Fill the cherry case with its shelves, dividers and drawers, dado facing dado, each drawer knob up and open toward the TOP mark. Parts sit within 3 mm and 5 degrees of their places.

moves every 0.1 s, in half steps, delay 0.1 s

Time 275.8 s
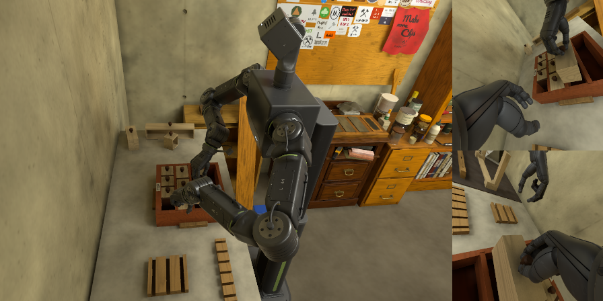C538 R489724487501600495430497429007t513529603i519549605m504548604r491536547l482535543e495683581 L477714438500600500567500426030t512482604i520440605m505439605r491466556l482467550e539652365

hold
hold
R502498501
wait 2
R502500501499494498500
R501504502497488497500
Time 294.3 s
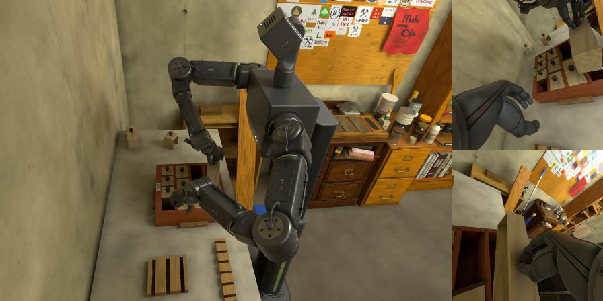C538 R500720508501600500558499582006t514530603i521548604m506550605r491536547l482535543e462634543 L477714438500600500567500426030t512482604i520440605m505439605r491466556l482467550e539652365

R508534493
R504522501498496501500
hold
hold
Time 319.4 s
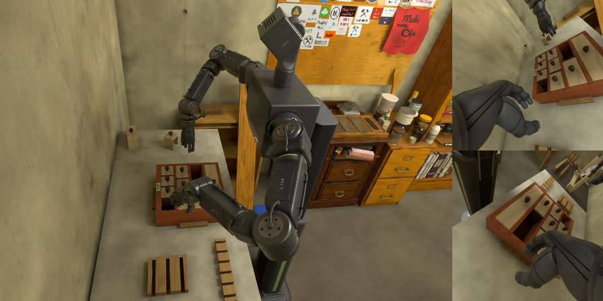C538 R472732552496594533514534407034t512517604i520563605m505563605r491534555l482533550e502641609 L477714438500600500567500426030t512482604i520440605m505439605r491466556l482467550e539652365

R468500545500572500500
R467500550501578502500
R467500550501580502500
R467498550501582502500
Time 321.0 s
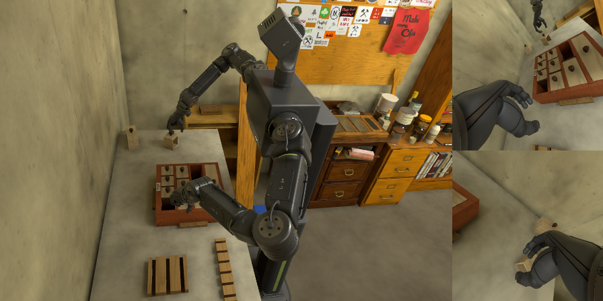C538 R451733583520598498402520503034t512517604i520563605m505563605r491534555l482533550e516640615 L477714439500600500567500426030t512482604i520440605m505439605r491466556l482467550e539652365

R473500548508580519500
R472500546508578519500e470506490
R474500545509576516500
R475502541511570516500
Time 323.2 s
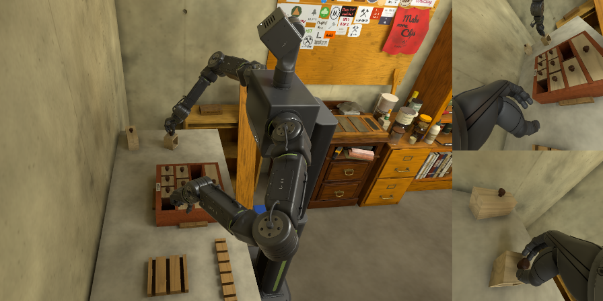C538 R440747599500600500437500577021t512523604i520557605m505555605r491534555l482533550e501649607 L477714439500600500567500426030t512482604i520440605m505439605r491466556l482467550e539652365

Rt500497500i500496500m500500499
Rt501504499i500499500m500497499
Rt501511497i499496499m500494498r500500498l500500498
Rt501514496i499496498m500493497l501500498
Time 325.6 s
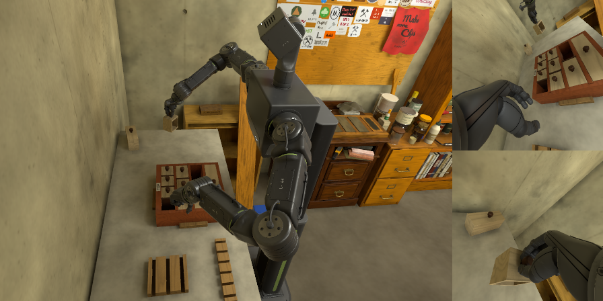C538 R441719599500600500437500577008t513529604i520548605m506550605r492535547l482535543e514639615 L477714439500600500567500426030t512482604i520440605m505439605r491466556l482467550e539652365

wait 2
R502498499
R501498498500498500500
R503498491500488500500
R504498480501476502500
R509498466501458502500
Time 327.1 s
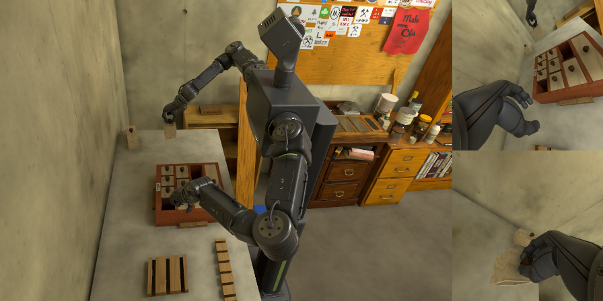C538 R443719581500600501400500508008t513529604i520548605m506550605r492535547l482535543e520638617 L477714439500600500567500426030t512482604i520440605m505439605r491466556l482467550e539652365

R509498433498414501500
R509498433498414501500
R509498433498414501500
R509496433498414501500
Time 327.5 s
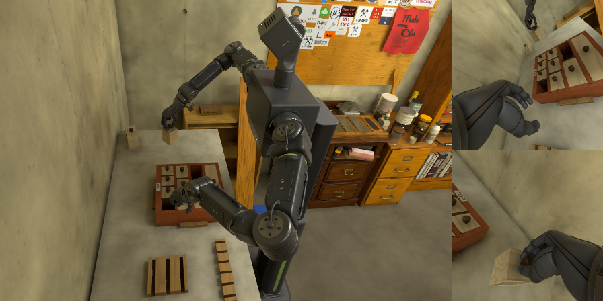C538 R444719569500600501409501459008t513529604i520548605m506550605r492535547l482535543e519638616 L477714439500600500567500426030t512482604i520440605m505439605r491466556l482467550e539652365

R508496431498414501500e452504485
R508496431498414501500e446504481
R510496430498414501500e438504475
R512496428498414501500
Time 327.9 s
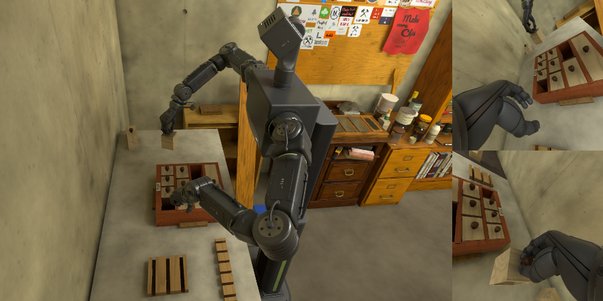C538 R446719558500600501439500421008t513529604i520548605m506550605r492535547l482535543e512639614 L477714439500600500567500426030t512482604i520440605m505439605r491466556l482467550e539652365

R511496426498414501500t499512496i499497499m499490495r500501499
R513498419500414500500
R515498412501414502500
R514498402499414502500
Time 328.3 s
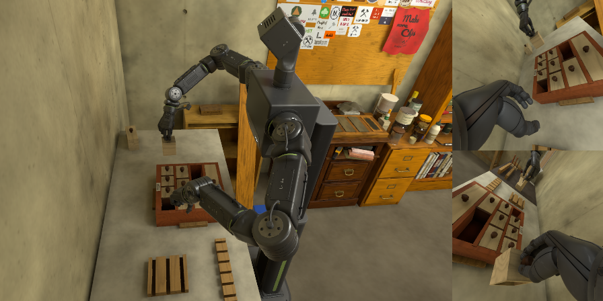C538 R447719546500600500484500401008t513529604i520548605m505550605r492536547l482535543e501641609 L477714439500600500567500426030t512482604i520440605m505439605r491466556l482467550e539652365

R515498391498414501500e409518425
R517498378500414500500e401514409
R520498366500416500500
R523498355501420502500
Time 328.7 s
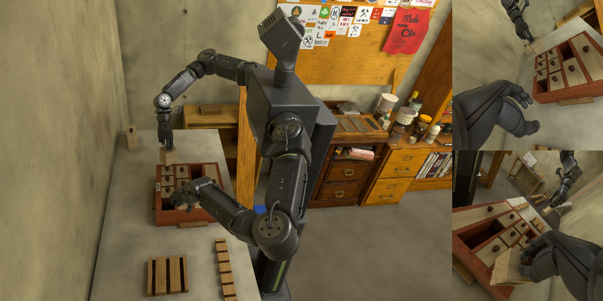C538 R449719529499600500534500406008t513529604i520548605m505550605r492536547l482535543e486644597 L477714439500600500567500426030t512482604i520440605m505439605r491466556l482467550e539652365

R523498349499424502500e413520365
R524498344499428502500e421520348
R524498344499430502500e435520340
R525498348498436501500e450518335
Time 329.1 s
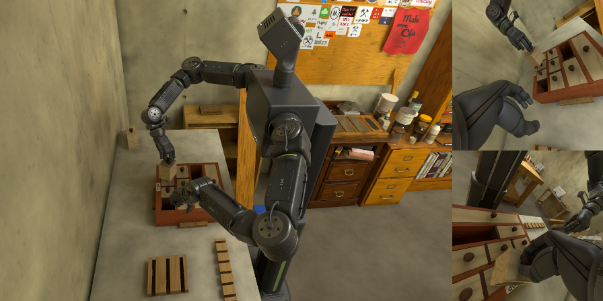C538 R452719504499600499572500431008t513529604i520548605m505550605r492536547l482535543e471647576 L477714438500600500567500426030t512482604i520440605m505439605r491466556l482467550e539652365

R524500359498440501500e465514335
R519512384498452501500e480508351
R515526410499462502500e494512376
R509536447499478502500e502518416
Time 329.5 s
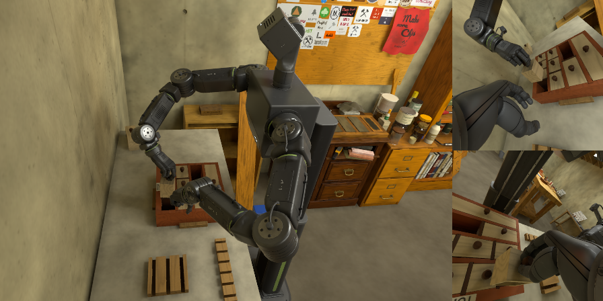C538 R456720479500600498592500461008t513529604i520548605m505550605r492536547l482535543e464649549 L477714438500600500567500426030t512482604i520440605m505439605r491466556l482467550e539652365

R505540475499488502500e506520450
R503528497e504516478
hold
hold
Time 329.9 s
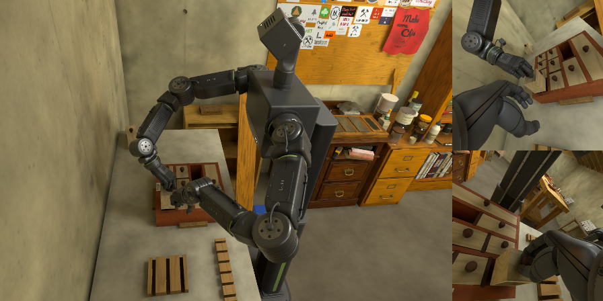C538 R457726472499600498596500471008t513529604i520548605m505550605r492536547l482535543e464652538 L477714438500600500567500426030t512482604i520440605m505439605r491466556l482467550e539652365

hold
hold
hold
hold
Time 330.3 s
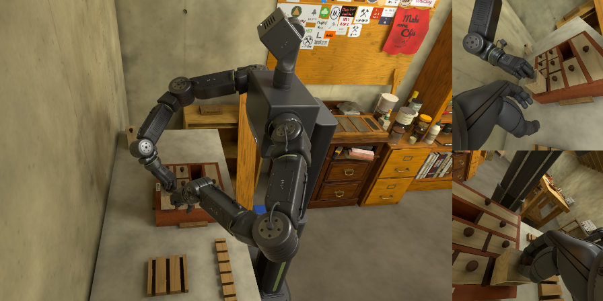C538 R457726472499600498596500471008t513529604i520548605m505550605r492536547l482535543e464652538 L477714438500600500567500426030t512482604i520440605m505439605r491466556l482467550e539652365

R502498506
hold
hold
R501498504
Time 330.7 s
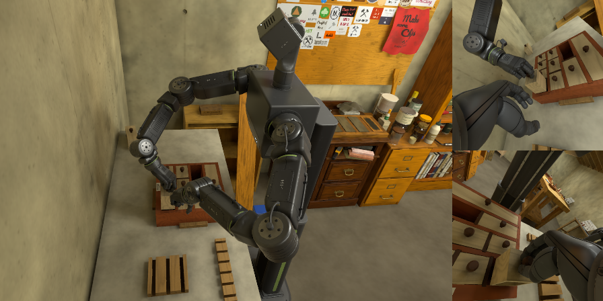C538 R457726473499600498596500471008t513529604i520548605m505550605r492536547l482535543e464652538 L477714438500600500567500426030t512482604i520440605m505439605r491466556l482467550e539652365

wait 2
R502500506502502499500
R502502508503502497500
R504504507
R504504505t498512496
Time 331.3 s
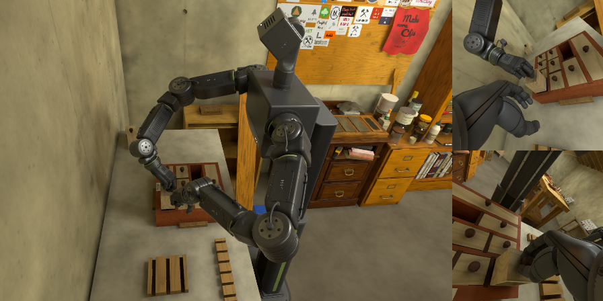C538 R456727473500600499595500470008t513529604i520548605m505550605r492536547l482535543e464653538 L477714438500600500567500426030t512482604i520440605m505439605r491466556l482467550e539652365

R503504503
R501504504
R501504504
R501504504
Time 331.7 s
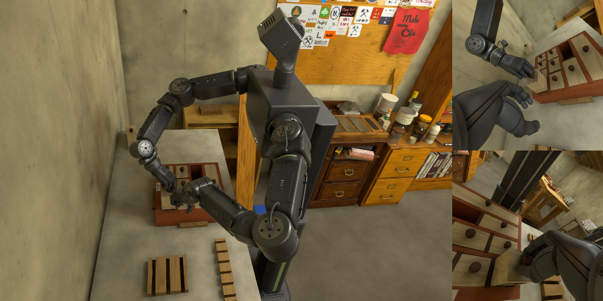C538 R457728474500600499595500470008t512528604i520548604m505550605r492536547l482535543e464653538 L477714438500600500567500426030t512482604i520440605m505439605r491466556l482467550e539652365

R503504503
R502506501
R502506501
R502506501
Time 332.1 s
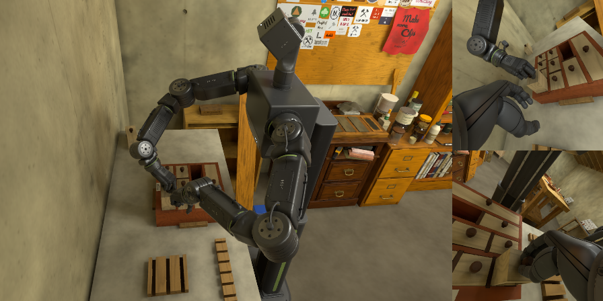C538 R457729474500600499595500470008t512528604i520548604m505550605r492536547l482535543e465654538 L477714438500600500567500426030t512482604i520440605m505439605r491466556l482467550e539652365

hold
hold
hold
R503510503501502502500
R505524503501504504500
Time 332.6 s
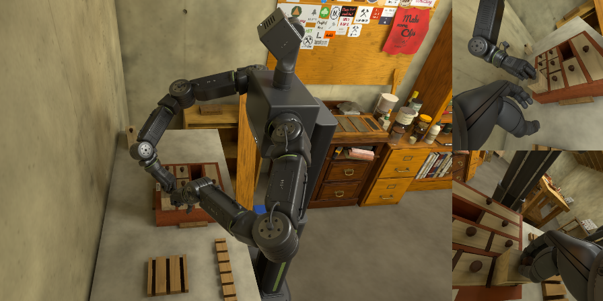C538 R457730474500600499595500470008t512528604i520548604m505550605r492536547l482535543e465655537 L477714438500600500567500426030t512482604i520440605m505439605r491466556l482467550e539652365

R503540503501504504500
R503548503
R501554504
R501556502
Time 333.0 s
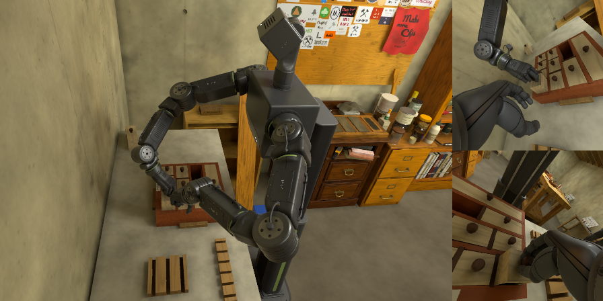C538 R457735474499600500595501468008t512528604i520548604m505550605r492536547l482535543e466658536 L477714438500600500567500426030t512482604i520440605m505439605r491466556l482467550e539652365

R501552502
R502546501t500509497i500498499m500492496e515526475
R503534503t500503499i500499500m500497499e513518481
R503524503t500499500i500501500m500501500e511512486
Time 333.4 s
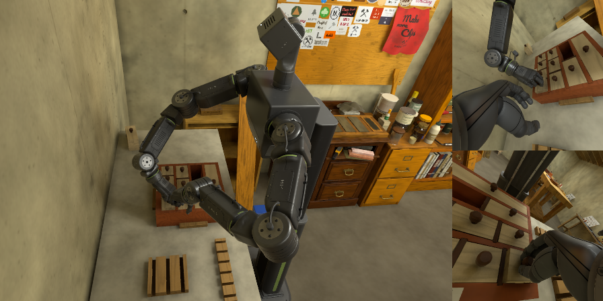C538 R456744474499600500595501468008t512528604i520548604m505550605r492536547l482535543e468664532 L477714438500600500567500426030t512482604i520440605m505439605r491466556l482467550e539652365

Rt500499500i500502500m500502500e505508490
Rt500499500i500503500m500502500
R502502501t500498500i500503500m500503500
Rt500493500i500508500m500507500r500499501l500499501
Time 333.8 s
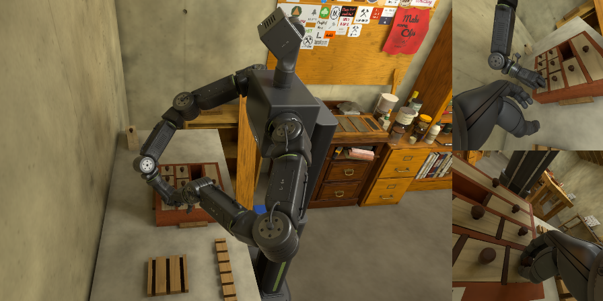C538 R457747474498600500595501468011t512527604i520549604m505551605r492536547l482535543e469665531 L477714438500600500567500426030t512482604i520440605m505439605r491466556l482467550e539652365

Rt500487501i500514501m500513501
Rt500485501i500516501m500514501r500500504l500498504
Rt500486501i500515501m500512501r500499504l500499503
Rt500491500i500512501m500509501r500499506l501499505
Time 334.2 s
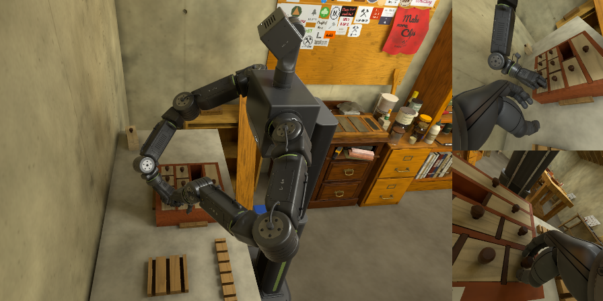C538 R457747474498600500595502468030t512517604i519559604m505561604r492535548l482534544e469665531 L477714438500600500567500426030t512482604i520440605m505439605r491466556l482467550e539652365

R503492503
R505474503t500502500r500500504l501500503
R505450503t500506500m500502500
R502430501i501495500m500495500l500500501
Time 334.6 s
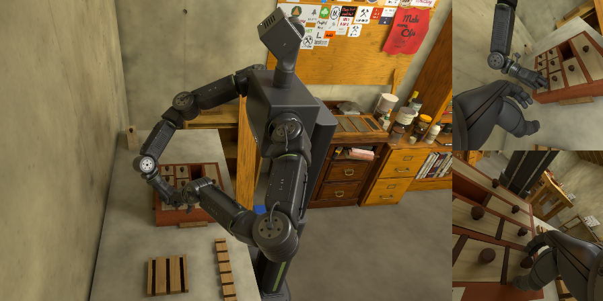C538 R457745474498600500595501468047t512510604i519570605m505569605r492534555l482533549e468663533 L477714438500600500567500426030t512482604i520440605m505439605r491466556l482467550e539652365

R503426503t500504500i500493500m500494500
R503436503e484460517
R502456501i500497500
R501476502m500499500
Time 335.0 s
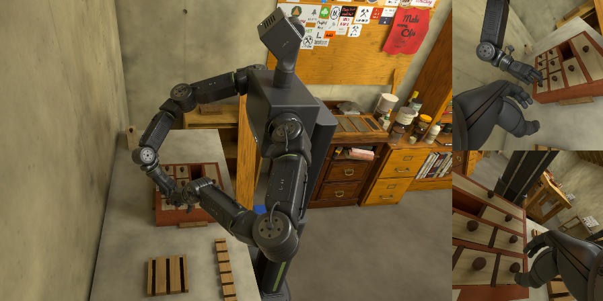C538 R457735474498600500595502468036t512515604i520564605m505564605r492534556l482533550e466658537 L477714438500600500567500426030t512482604i520440605m505439605r491466556l482467550e539652365

R502490501i500499500
hold
hold
hold
B499497501
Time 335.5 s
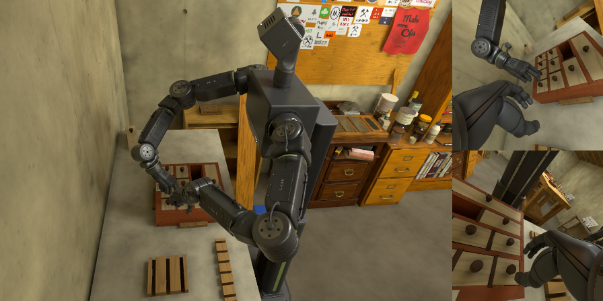C538 R457732473498600500595502468035t512516604i520563605m505563605r492534556l482533550e465656537 L477714438500600500567500426030t512482604i520440605m505439605r491466556l482467550e539652365

B497488506
B494476512
B492463518
B489453523
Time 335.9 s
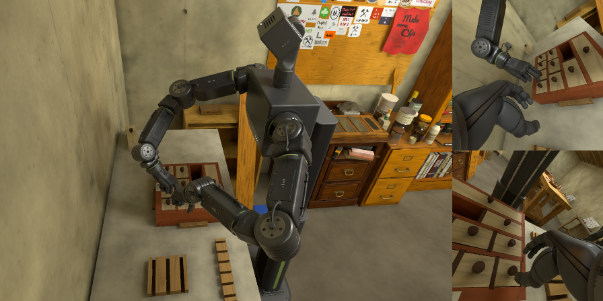C538 R457732475499600501595502470035t512516604i520563605m505563605r492534556l482533550e465656541 L478714440500600501568501427030t512482604i520440605m505439605r491466556l482467550e541652370

B487444528
B486439530
B486436532
B486437531
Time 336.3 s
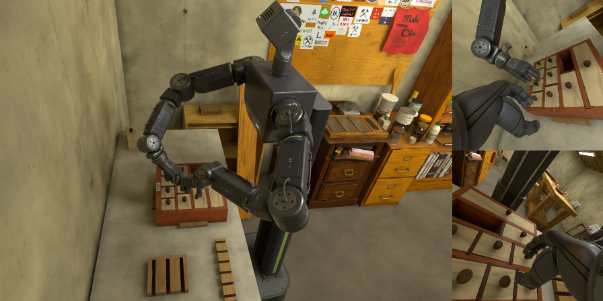C538 R460732492498600500597501477035t512516604i520563605m505563605r492534556l482533550e462656556 L484714458500600500573500432030t512482604i520440605m505439605r491466556l482467550e551652391

B487440530
B488446526
B490455522
B492466517
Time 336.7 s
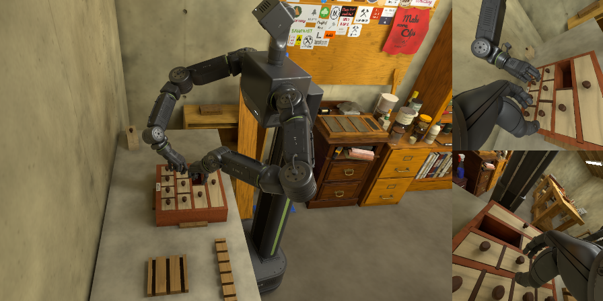C538 R462732508499600500599501485035t512516604i520563605m505563605r492534556l482533550e458656572 L488714477500600500579500439030t512482604i520440605m505439605r491466556l482467550e561652416

B495479511
B498491504
hold
hold
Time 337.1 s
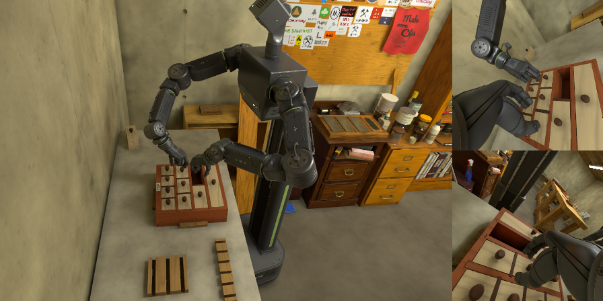C538 R461732516499600499599501489035t512516604i520563605m505563605r492534556l482533550e456656578 L489714485500600500581500441030t512482604i520440605m505439605r491466556l482467550e565652426

hold
hold
hold
hold
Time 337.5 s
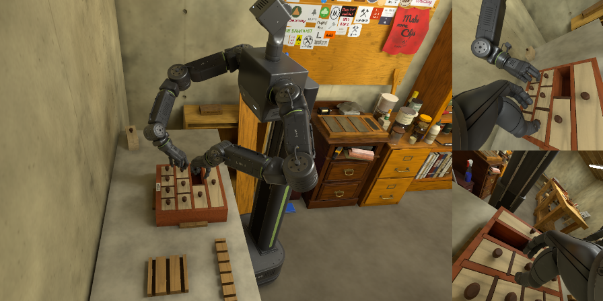C538 R462732514498600500599502489035t512516604i520563605m505563605r492534556l482533550e456656578 L489714484500600500581500441030t512482604i520440605m505439605r491466556l482467550e565652426

hold
hold
hold
R501506504e501508498 L501506504e498508501
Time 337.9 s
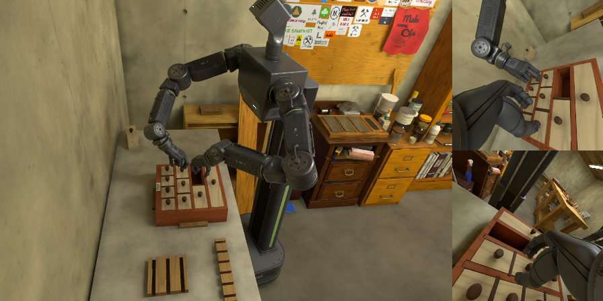C538 R462732514498600500599501489035t512516604i520563605m505563605r492534556l482533550e456656578 L489714484500600500581500441030t512482604i520440605m505439605r491466556l482467550e565652426

R502516506e501520498 L502516506e498520501
R502532506e501534498 L502532506e496534501
R501546502e503548495 L501546504e496546501
R501560502e505558494 L501560502e496554501
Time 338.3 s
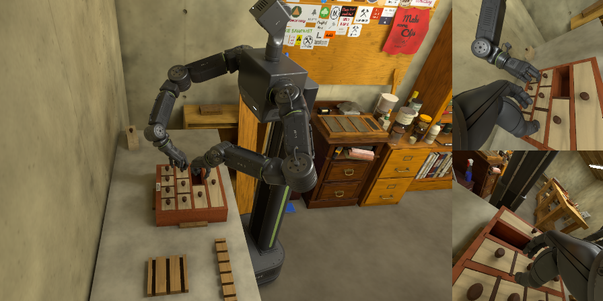C538 R462736515498600500599502489035t512516604i520563605m505563605r492534556l482533550e456660578 L489718484500600500581500441030t512482604i520440605m505439605r491466556l482467550e565656426

R501558502e503558495 L501558502e496554501
R503554503e501556498 L502554501e498554501
R503550503e499554498 L501550504e498552501
R503550503e501554498 L501550504e498554501
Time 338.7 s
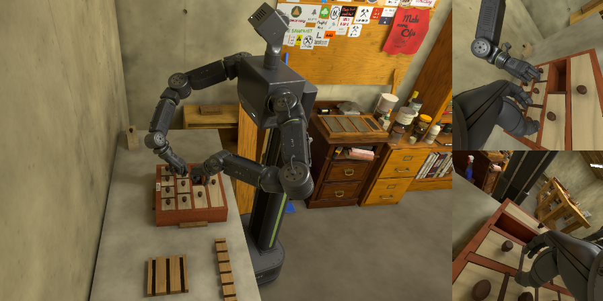C538 R462744514499600500599501489035t512516604i520563605m505563605r492534556l482533550e457667578 L489726484500600500581500441030t512482604i520440605m505439605r491466556l482467550e564663426

R501548504e501552498 L501548504e498552501
R499560504e503556497 L501548502e498550501
R497578503e507564494 L496550499e498550501
R493504498499500498500i500505502m500505502 L493496498
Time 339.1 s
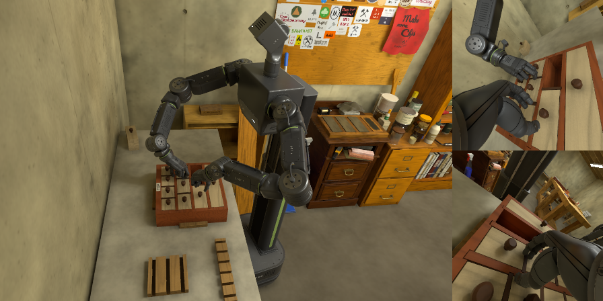C538 R463747514498600500599501488033t512515604i519560604m505560604r492534556l482533550e456673578 L490734485499600500581501441030t512482604i520440605m505439605r491466556l482467550e564671426

Rt501501501i500506502m500505502
Rm500505502
Ri500504501m500504501
Rt500498500
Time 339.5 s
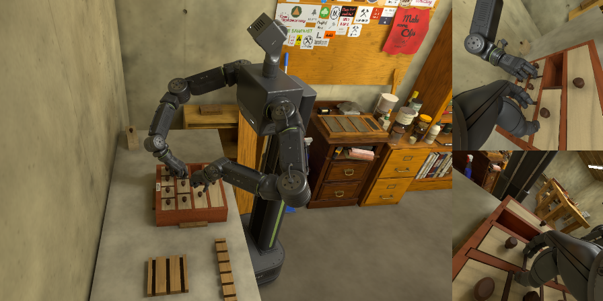C538 R461747514500600500599500488035t513517605i520564606m505564605r492534556l482533550e456673579 L488734484500600500581500441030t512482604i520440605m505439605r491466556l482467550e564671426

R504498501t500499500i500501501m500501501 L501496496
R503472503 L493484469500504500500
R495444510501506502500 L483470438500508500500
R473422535501520502500i500499499m500498499e476448558 L477454404500514500500
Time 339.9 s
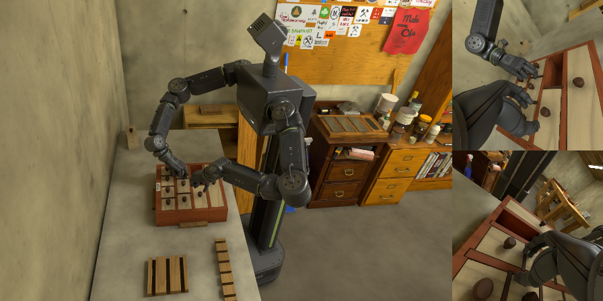C538 R462745514500600499599500488037t513515605i520565606m505565606r492534556l482533550e455671580 L488733482500600500580500440030t512482604i520440605m505439605r491466556l482467550e566669426

R449424566500538500500i500498499e473446592 L474446385500516500500
R421446597500556500500i500498499m500498499e479456623 L471440375500518500500
R402470619499570498500e490472639 L470438373500518500500
R391486631499576498500e503484643 L470440373498518501500
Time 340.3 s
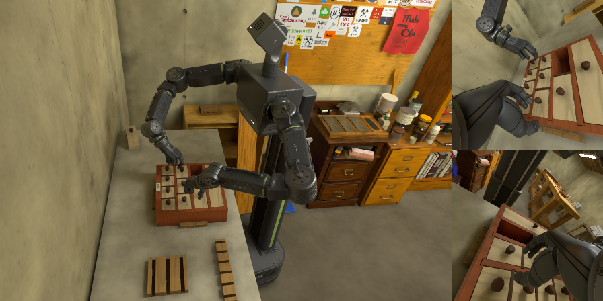C538 R453734525499600500594501466035t513516605i520563605m505563605r492534556l482533550e451663599 L484724462500600500575500433030t512482604i520440605m505439605r491466556l482467550e568663425

R388492634501580498500e513488634 L470442380498516501500
R388494634501580498500e522492623 L476452399498514501500
R388496634500580500500e527494611 L484464426500510500500
R389496632500580500500e528496594 L492478459
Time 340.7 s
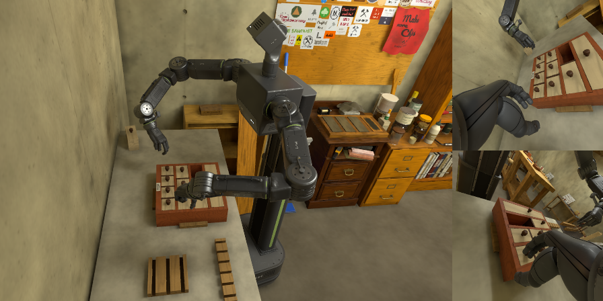C538 R433732546500600500569500428035t513516605i520563605m505563605r492534556l482533550e454661621 L479715442500600500568500427030t512482604i520440605m505439605r491466556l482467550e565661425

R389498632500580500500e527496577
R389498630500580500500e528498565
R389498630500580500500e526500553
R387500630501580502500e520502538
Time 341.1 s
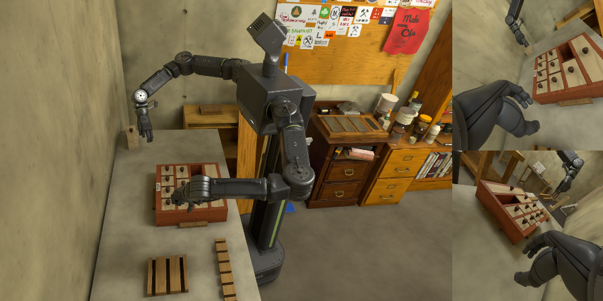C538 R417732565500600500534500406035t513516605i520563605m505563605r492534556l482533550e458660631 L478713439500600500567500426030t512482604i520440605m505439605r491466556l482467550e564661425

R387500630501578502500 L502500499
R392502627501576502500
R403508615501568502500
R428518586501552502500 L502500501
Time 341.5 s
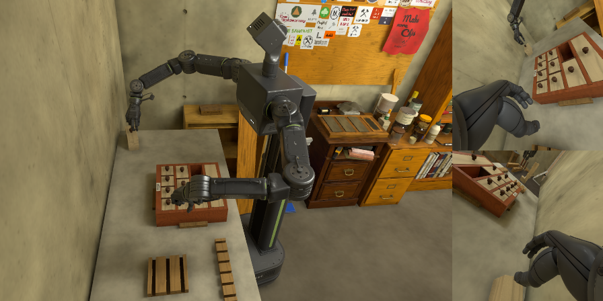C538 R396732590501600499484499401035t513516605i520563605m505563605r492534556l482533550e461662637 L478713439500600500567500426030t512482604i520440605m505439605r491466556l482467550e564661425

R456526555501534502500
R480522525
hold
R500504500
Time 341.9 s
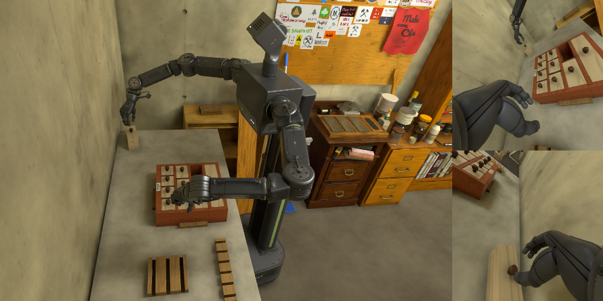C538 R388736599500600499465499406035t513516605i520563605m505563605r492534556l482533550e461665636 L478713439500600500567500426030t512482604i520440605m505439605r491466556l482467550e564661425

hold
hold
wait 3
R504498499
R503498497
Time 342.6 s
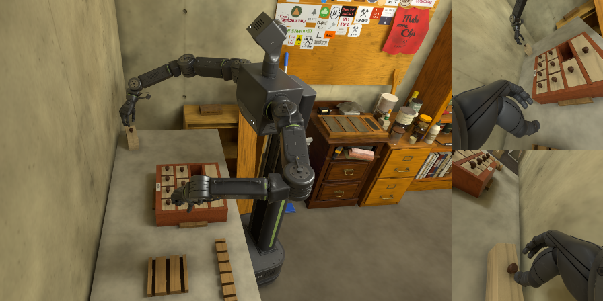C538 R387736599500600499465499406035t513516605i520563605m505563605r492534556l482533550e461665635 L478713439500600500567500426030t512482604i520440605m505439605r491466556l482467550e564661425

hold
hold
hold
R503518503
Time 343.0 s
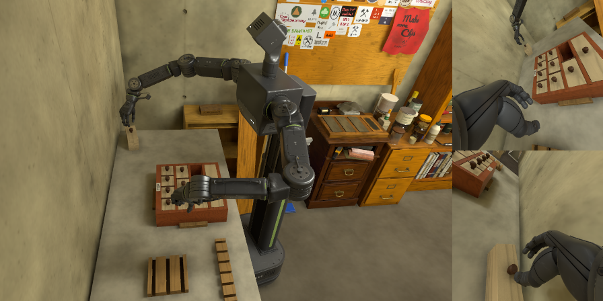C538 R387736599500600499465499406035t513516605i520563605m505563605r492534556l482533550e461665635 L478713439500600500567500426030t512482604i520440605m505439605r491466556l482467550e564661425

R501538504
R499552504
R501552502t500503500i500497500m500497500
R501548502500500500500t500509500i500492500m500492500
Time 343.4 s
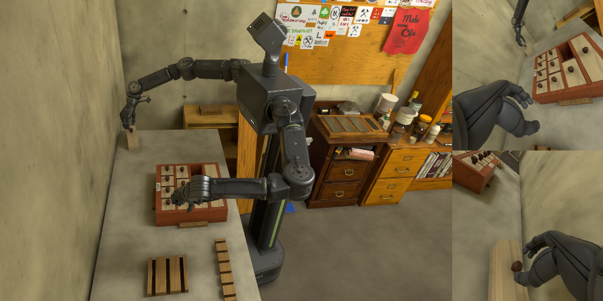C538 R387742599500600499465499406035t513516605i520563605m505563605r492534556l482533550e460669633 L478713439500600500567500426030t512482604i520440605m505439605r491466556l482467550e564661425

R501540502t500512500i500488500m500488500
R502526501t500506500i500495500m500495500
R502512501500500500500t500507498i499497499m500497499r500500499l500500499
Rt501513495i499494498m500495497r500500497l500500498
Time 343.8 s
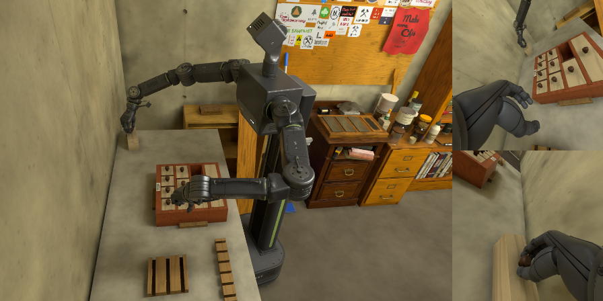C538 R387749600500600499465499406016t513525605i520553605m505554605r492534555l482533550e460674627 L478713439500600500567500426030t512482604i520440605m505439605r491466556l482467550e564661425

Rt502522492i498489497m500489496
Rt502518494l501500498
Rt501514495i499491497m499494498r500500498l501501498
Rt501511496i499493498m499496498r500500498
